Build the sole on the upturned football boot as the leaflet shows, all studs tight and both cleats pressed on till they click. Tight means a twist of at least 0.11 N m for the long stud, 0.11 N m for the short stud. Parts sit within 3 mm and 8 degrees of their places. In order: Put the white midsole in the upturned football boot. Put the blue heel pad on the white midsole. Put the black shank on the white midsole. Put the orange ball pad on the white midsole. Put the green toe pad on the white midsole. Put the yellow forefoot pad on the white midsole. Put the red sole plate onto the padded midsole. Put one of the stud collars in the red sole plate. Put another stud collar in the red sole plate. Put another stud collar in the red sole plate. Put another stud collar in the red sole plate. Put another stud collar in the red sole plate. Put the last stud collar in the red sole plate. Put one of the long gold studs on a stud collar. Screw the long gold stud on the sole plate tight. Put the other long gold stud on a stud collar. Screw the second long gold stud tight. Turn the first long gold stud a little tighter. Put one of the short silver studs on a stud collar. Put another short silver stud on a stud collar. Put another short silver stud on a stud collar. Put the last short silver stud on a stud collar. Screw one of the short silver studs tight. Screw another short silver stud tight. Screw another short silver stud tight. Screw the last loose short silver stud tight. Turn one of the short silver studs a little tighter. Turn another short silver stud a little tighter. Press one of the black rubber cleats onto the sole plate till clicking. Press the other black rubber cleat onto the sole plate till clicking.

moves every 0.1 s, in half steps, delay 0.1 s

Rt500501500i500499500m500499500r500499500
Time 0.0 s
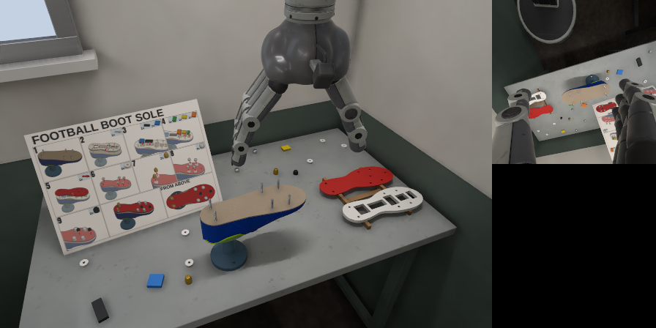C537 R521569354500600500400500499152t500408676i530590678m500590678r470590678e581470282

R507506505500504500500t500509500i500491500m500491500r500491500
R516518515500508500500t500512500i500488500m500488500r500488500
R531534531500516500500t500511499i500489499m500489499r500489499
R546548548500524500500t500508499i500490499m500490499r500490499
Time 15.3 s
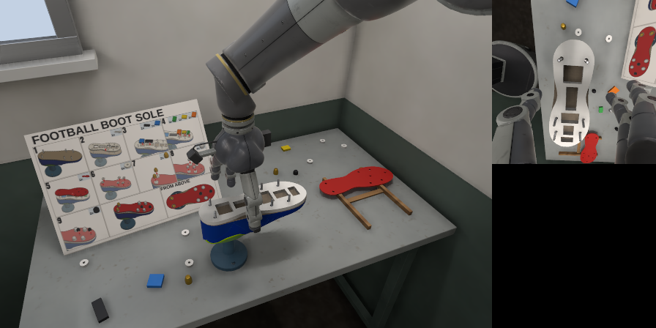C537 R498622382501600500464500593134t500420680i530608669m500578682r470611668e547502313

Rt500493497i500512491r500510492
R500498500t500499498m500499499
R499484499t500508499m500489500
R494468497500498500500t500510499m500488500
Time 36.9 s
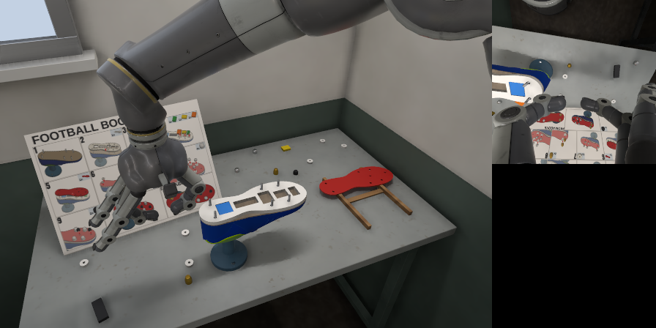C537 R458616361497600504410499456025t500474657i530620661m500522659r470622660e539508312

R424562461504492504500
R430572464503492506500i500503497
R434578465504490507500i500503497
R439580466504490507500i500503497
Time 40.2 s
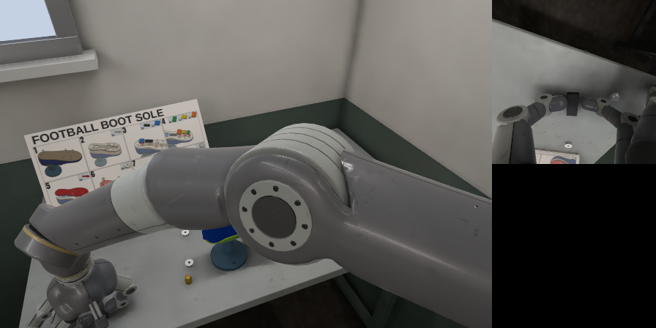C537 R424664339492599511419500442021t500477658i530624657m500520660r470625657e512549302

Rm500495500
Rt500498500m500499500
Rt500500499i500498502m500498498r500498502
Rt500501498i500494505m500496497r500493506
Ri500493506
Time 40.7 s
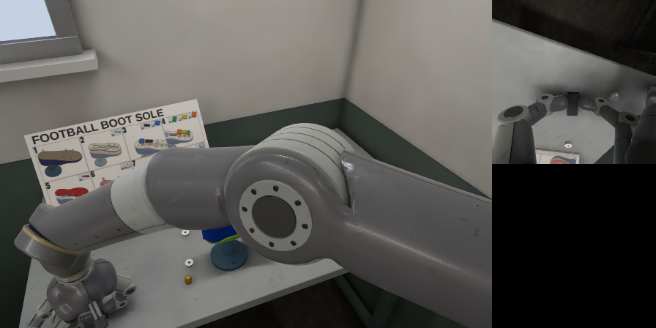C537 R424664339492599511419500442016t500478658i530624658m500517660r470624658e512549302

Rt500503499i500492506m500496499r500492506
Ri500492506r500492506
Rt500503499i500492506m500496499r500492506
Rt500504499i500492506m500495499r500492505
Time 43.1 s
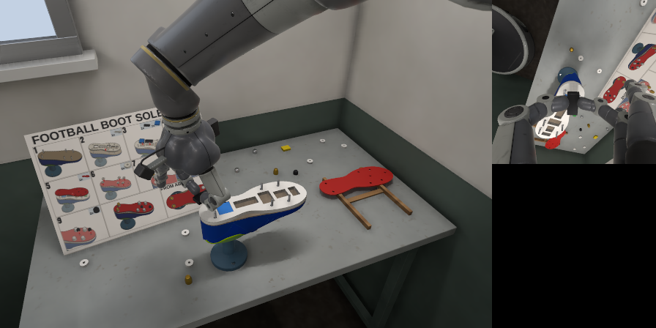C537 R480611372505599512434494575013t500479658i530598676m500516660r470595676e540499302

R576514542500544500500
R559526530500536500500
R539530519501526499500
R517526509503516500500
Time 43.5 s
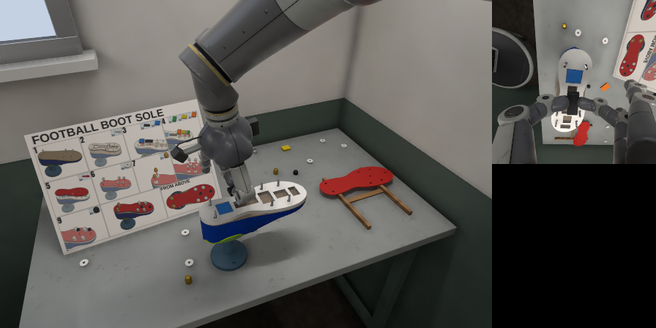C537 R495615380508599510460494592013t500479658i530598676m500516660r470595676e543498305

R504518502
hold
R500500500500500500500
hold
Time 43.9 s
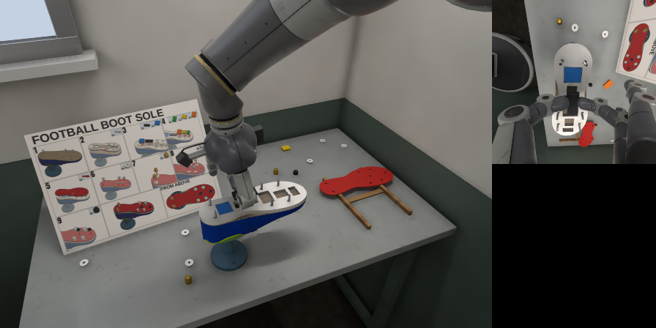C537 R496618381509599510465493593013t500479658i530598676m500516660r470595676e543499306

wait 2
R500500500503500494500
R499502499503502489500
R497504497507502483500
R499504499508502482500
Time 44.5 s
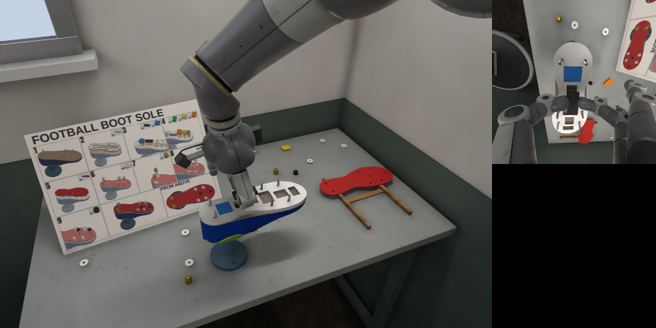C537 R497618381511599511465493593013t500479658i530598676m500516660r470595676e540500305

R497502500506502486500
R500500500505502490500
R500500500
hold
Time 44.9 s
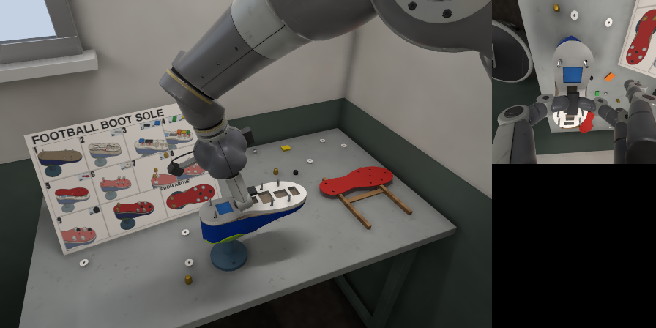C537 R496619380522596516466493594013t500479658i530598676m500516660r470595676e535504303

hold
hold
hold
R500502500500500503500
R501506501498498507500
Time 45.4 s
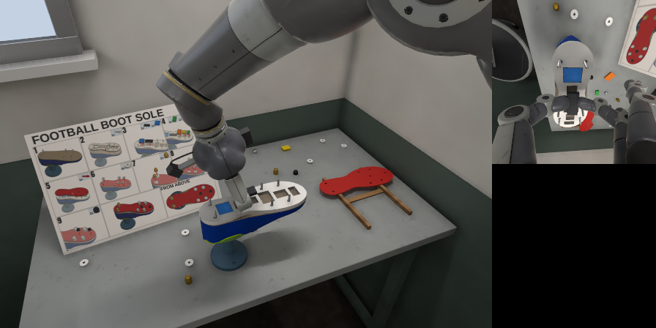C537 R496619380523596516466492594013t500479658i530598676m500516660r470595676e534504302

R503508500498498510500
R503510500497498511500
R503510500497500511500
R504510502497500511500
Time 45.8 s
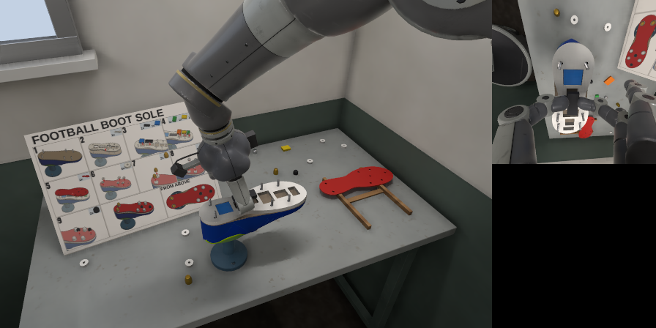C537 R496621381516598515465492593013t500479658i530598676m500516660r470595676e537502304

R501508501497498511500
R504508502497498508500
R501508501
R500506500500500503500
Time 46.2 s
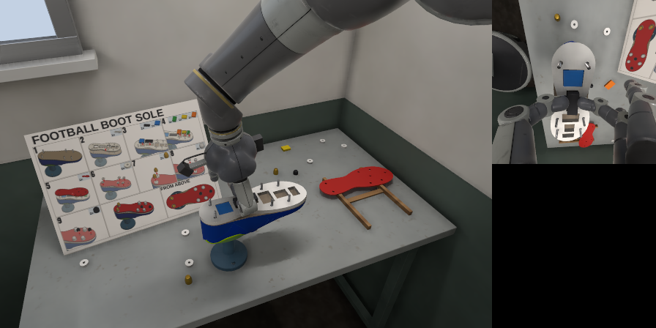C537 R497623381510599512465492593013t500479658i530598676m500516660r470595676e541501306

hold
R503502497
R506502497
R506502497499500499500
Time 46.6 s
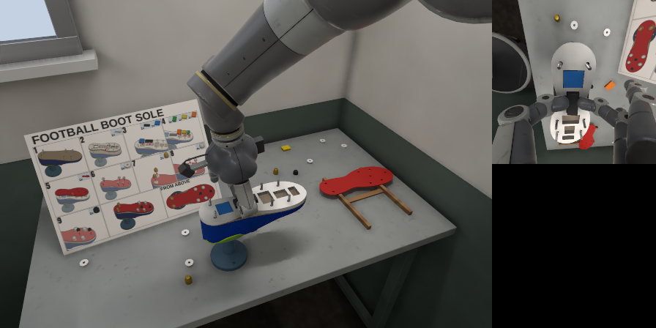C537 R497624381509599512465491593013t500479658i530598676m500516660r470595676e541501307

R504502499494500497500
R501502501492500494500
R499502501493500493500
R499502501495500494500
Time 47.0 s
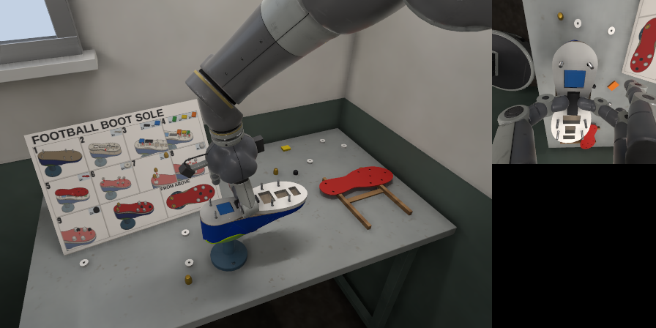C537 R497624380512599508465496594013t500479658i530598676m500516660r470595676e541503308

R499500501
hold
hold
hold
hold
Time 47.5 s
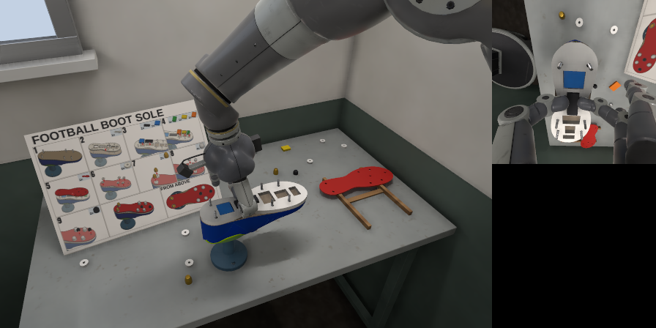C537 R497624380514599507465499594013t500479658i530598676m500516660r470595676e539505309

Rt500503499i500501499m500496499
Rt500501500i500500499m500499500
Rt500499500i500500501m500501500
Rt500497500i500500501m500502500
Rt500496500i500499501m500504500
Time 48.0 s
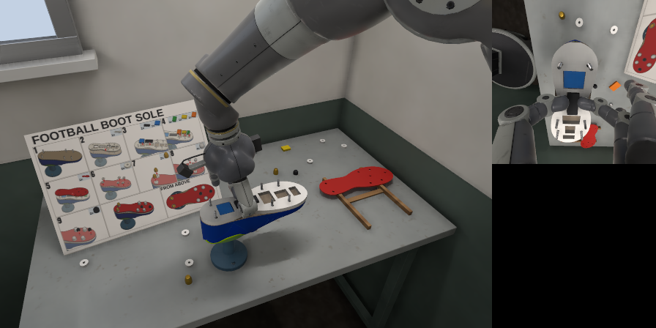C537 R497624380514599507465499594013t500479658i530598675m500516660r470595676e539505309

Rt500495500i500510494m500507500r500512494
Ri500514491m500506500r500519490
Ri500524484r500519489
Rt500498500i500516488m500502500r500513491
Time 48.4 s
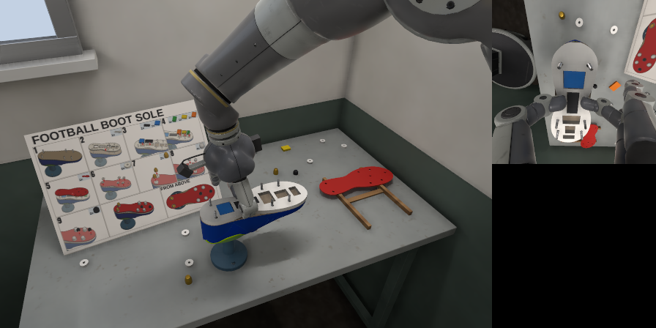C537 R497624380514599507465499594022t500476658i530600675m500521660r470601674e539505309

Rt500499500r500506495
Ri500505496r500505496
Ri500506495r500506495
Ri500506495
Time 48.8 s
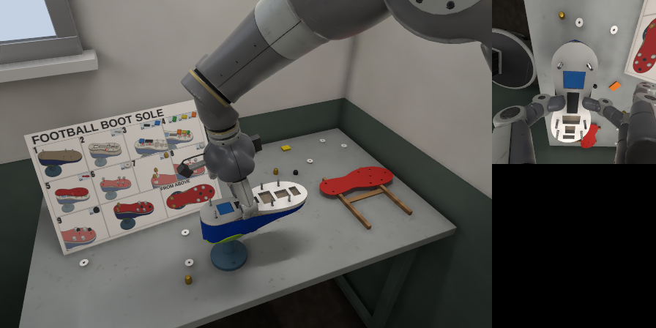C537 R497624380514599507465498594027t500474658i530614666m500524660r470615665e539505309

Ri500505496r500505496
Ri500505496r500505496
R500496500t500497500i500505496m500503500r500505496
R499480501i500505495r500505495
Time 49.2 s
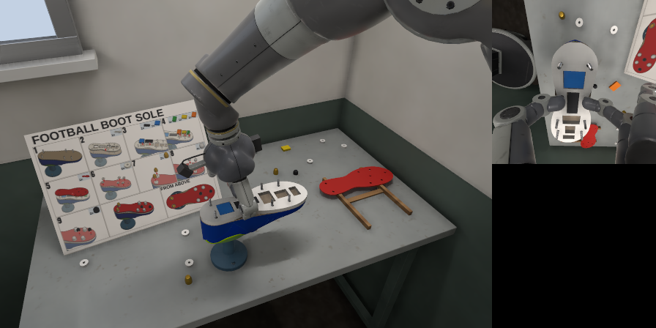C537 R497624380514599507465499594027t500473658i530620662m500524660r470621661e539505309

R495466512500504503500i500504496
R484468544498516507500i500504496
R473482578498530513500i500503497
R467500597499542520500
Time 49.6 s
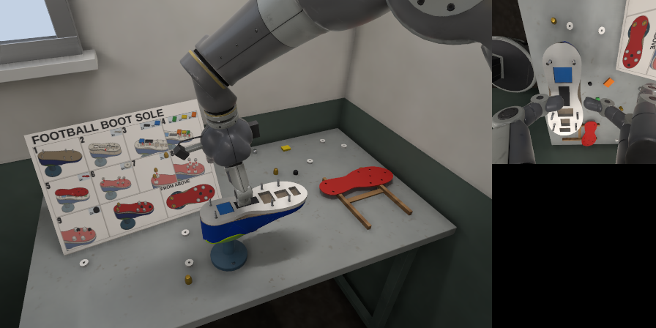C537 R495619385512599506470498595032t500471658i530620661m500527660r470624657e540505311

R469512600500552524500
R484534595503554527500i500503497
R495558588506552527500i500503497
R509576573506540522500i500506494
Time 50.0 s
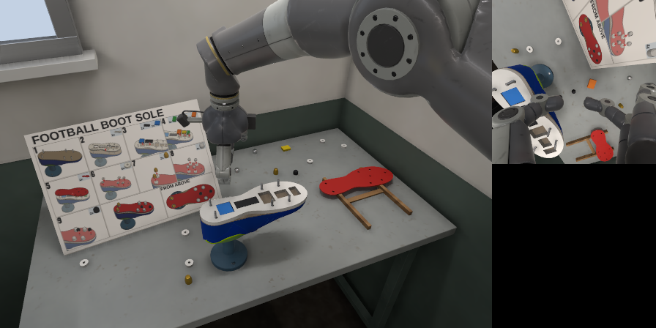C537 R489623408496600504511496599033t500471658i530618663m500527660r470625657e541521324

R521584556505526514500
R533592543504514507500
R539594535
R536584525
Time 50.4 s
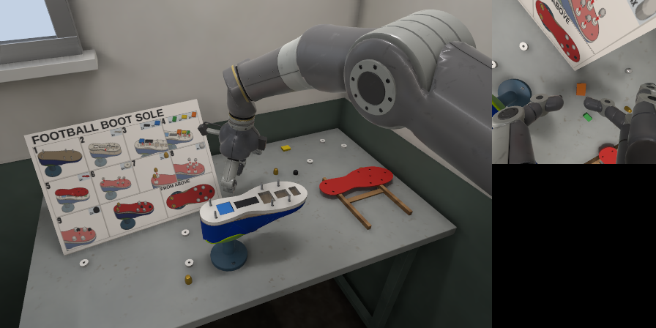C537 R494642420489599507529496596033t500470658i530619662m500527660r470625657e544535333

R527568518
R519548510
R511530503
R504512502
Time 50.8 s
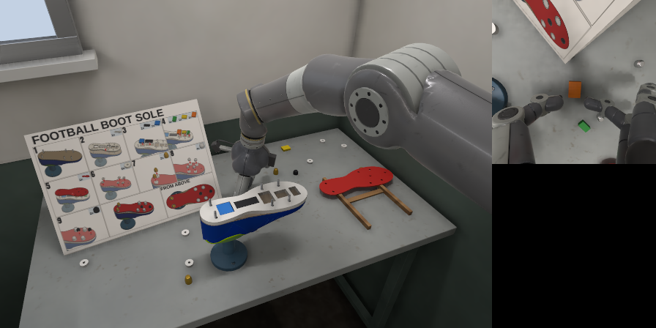C537 R499654423489599508528496596033t500470658i530619662m500527660r470625657e547544337

hold
hold
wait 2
R500510500
R500522500501500501500
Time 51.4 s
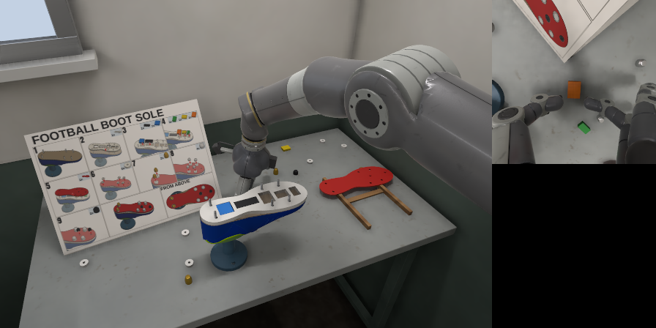C537 R500656423488599508528495596033t500470658i530619662m500527660r470625657e547545338

R500528503
R501528504
R501524504
R500516503
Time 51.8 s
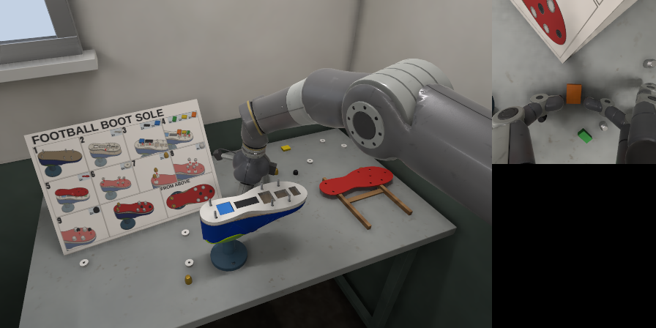C537 R499661424488599509528495596033t500470658i530619662m500527660r470625657e547549338

hold
hold
hold
hold
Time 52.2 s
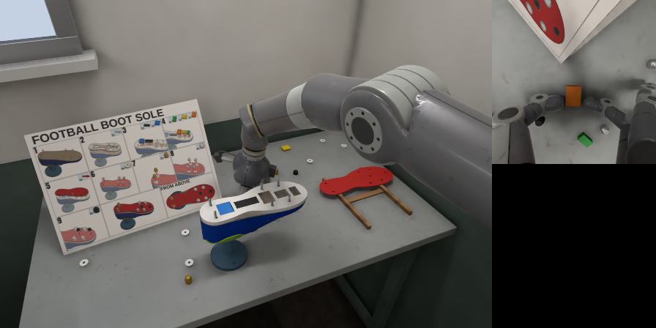C537 R499664424488599509528495596033t500470658i530619662m500527660r470625657e547551339

Rt500504500m500495500
R503500500t500505500
Rt500505500m500495500
Rt500504500m500495499
Rm500495500
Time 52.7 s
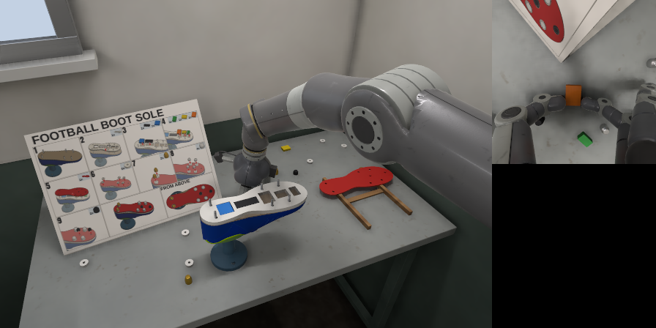C537 R500664424488599509528495596024t500475658i530619662m500522660r470625657e547551339

Rt500503500m500495500
Rt500499499m500498499r500499501
Rt500501498i500503498m500496497r500496504
Ri500499501r500493506
Rt500504499i500497502m500495498r500493506
Ri500495504r500492506
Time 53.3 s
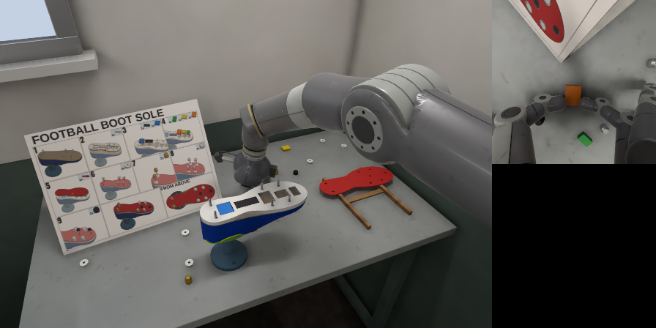C537 R500664424488599509528495596020t500475657i530620661m500518659r470622660e547551339

Ri500495504r500492506
Rt500504499i500492506m500495498r500492506
Ri500493505m500494498r500492505
Rr500492505
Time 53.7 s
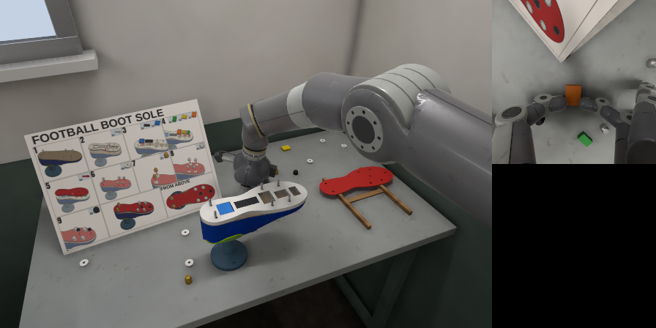C537 R500663424488599509528495596019t500476658i530614666m500519660r470613667e547551339

Rr500492505
Ri500497502r500492505
hold
Rr500492505
R500500497
R500488497
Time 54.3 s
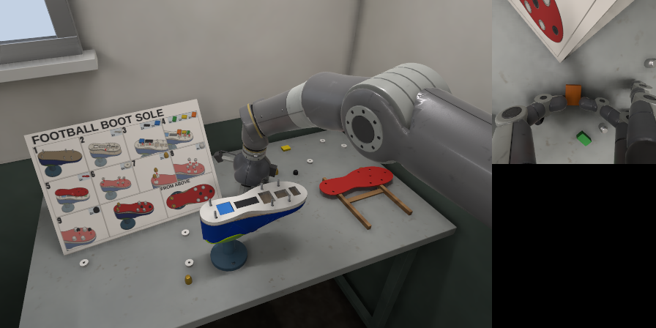C537 R500663425488599510528494596019t500476658i530606671m500518660r470609669e547550339

R500472494499504501500r500492505
R503448489500512500500
R505426482500520500500
R506412468501528501500
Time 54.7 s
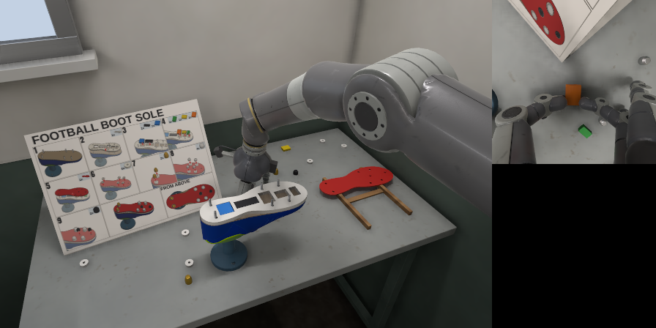C537 R500657423488599510532494594019t500476658i530606671m500518660r470601674e547543337

R509406459501534501500
R511402455501538499500
R511402452501538499500
R512404451501536499500
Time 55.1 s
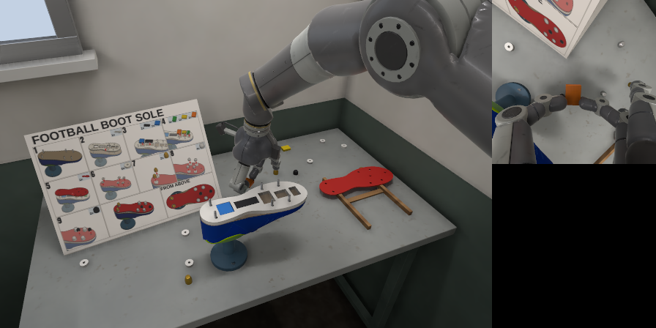C537 R502637415490598515555493583019t500476658i530606671m500518660r470600675e545521327

R517408450500538497500
R519416443500538497500
R519428434500536497500
R523452420500536497500
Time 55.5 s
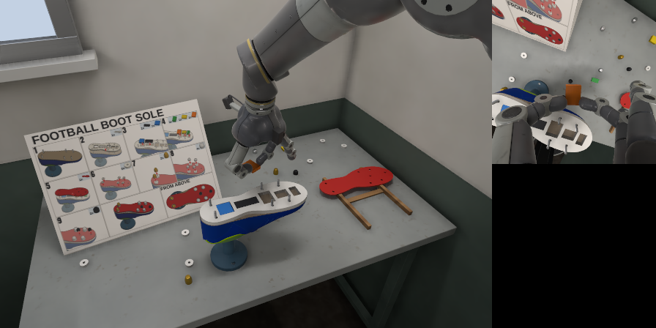C537 R506617404495598519576492564019t500476658i530606671m500518660r470600675e544503311

R526480415500536497500
R521512427500532497500
R515534448500526497500
R508538474500516497500
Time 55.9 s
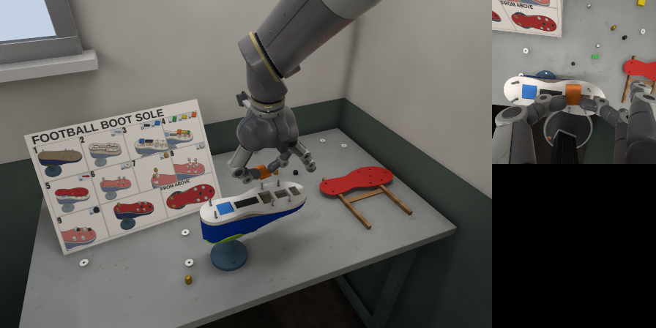C537 R511612387500598520590491542019t500476658i530606671m500518660r470600675e543492296

R503528492500508497500
R501514499499504499500
hold
hold
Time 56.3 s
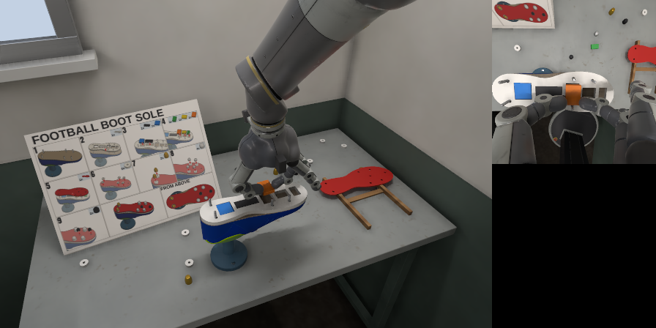C537 R512618384503598520593490534019t500476658i530606671m500518660r470600675e540494295

hold
hold
R500502500
R501506499
R504510499
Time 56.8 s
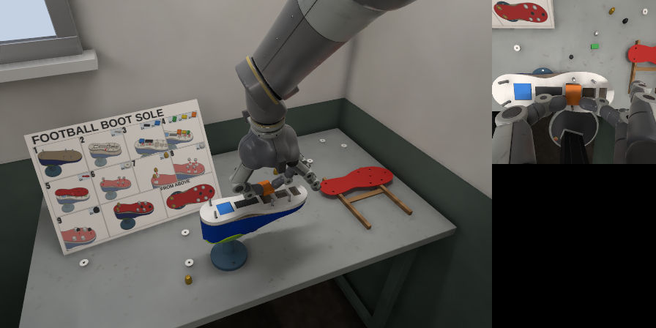C537 R512619384503598520593490534019t500476658i530606671m500518660r470600675e540494295

R504510499503498500500
R503510500
R501510499
R501512499
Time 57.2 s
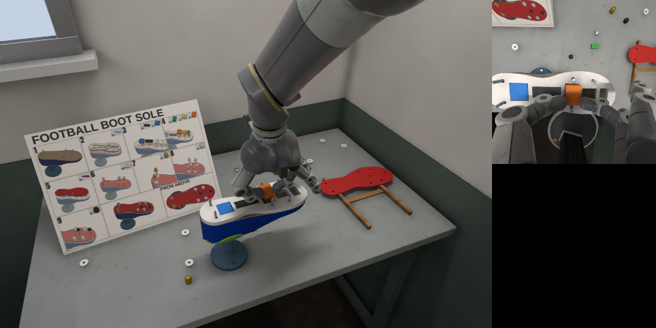C537 R513621384503598521593489535019t500476658i530606671m500518660r470600675e539494295

R501512499
R501510499
R503506500
R501504499
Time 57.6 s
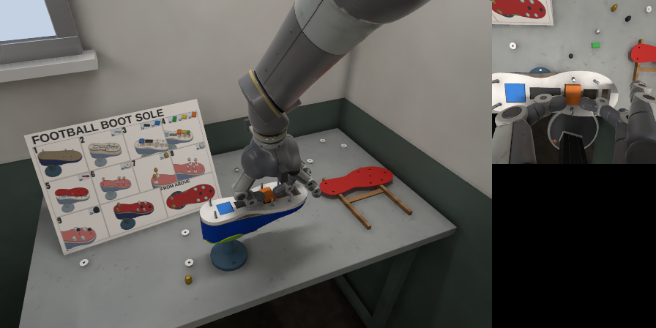C537 R513623384503598521593489535019t500476658i530606671m500518660r470600675e539495296

R499500496
R497500494
R499500496
R500500497497500503500
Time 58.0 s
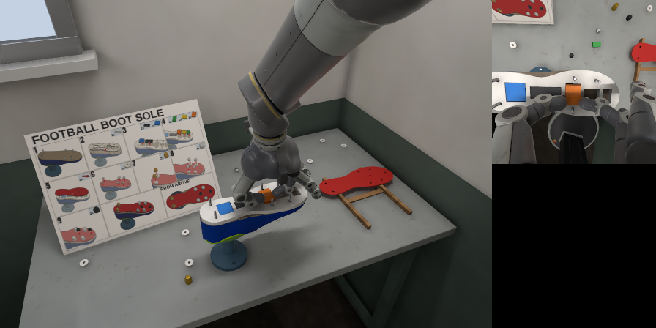C537 R513624383503598521593489535019t500476658i530606671m500518660r470600675e539495295

R500502500494500505500
R501502501494500505500
R503500503493500504500
hold
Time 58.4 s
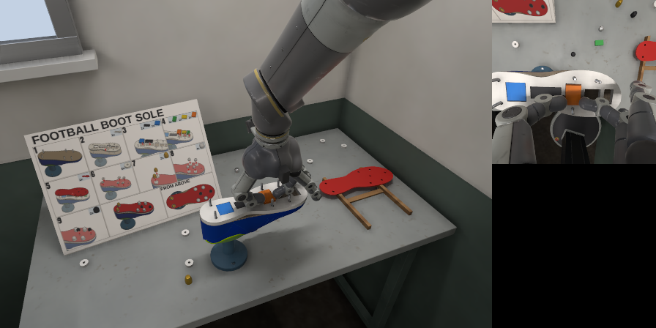C537 R513624383501598518593493535019t500476658i530606671m500519660r470600675e540495298

R501500501
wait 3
Rt500502499m500497499
Rt500501500m500499500
Rt500498500m500501500
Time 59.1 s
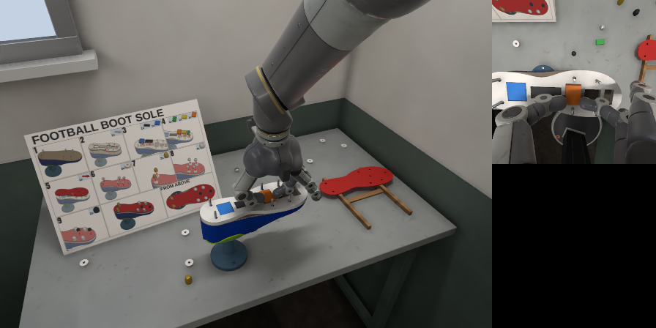C537 R513624383500599516593495535019t500476658i530606671m500518660r470600675e541495299

Rt500497500m500503500
Rt500495500m500505500
Rt500495500i500508494m500508500r500511493
Ri500510493r500514491
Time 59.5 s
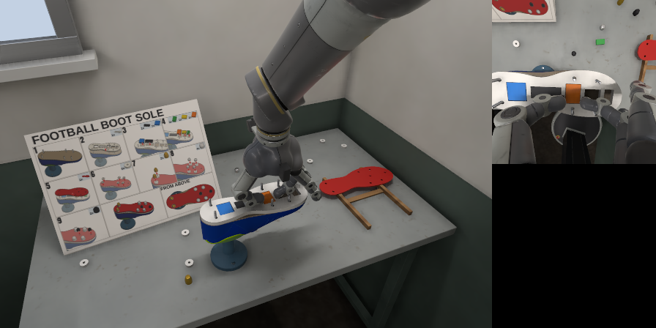C537 R513624383500599516593495535024t500474658i530606671m500521661r470600675e541495299

Ri500510492r500514491
Ri500511491r500514490
Ri500509492r500511491
Rr500508493
